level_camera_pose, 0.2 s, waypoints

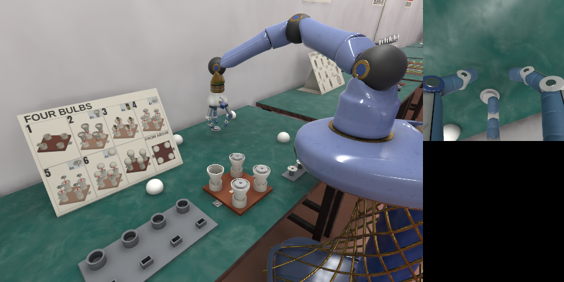R 22 425 967, 1 100 -1, -96 1 30, 50, tips 0 -33 146, 28 16 146, -29 16 146. Base. Camera 491, -1 47 88, 100 2 0
R506606492501600499404501530050t500500500i500500500m500500500 B500500500

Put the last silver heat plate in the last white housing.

R504609504501600500405500530050
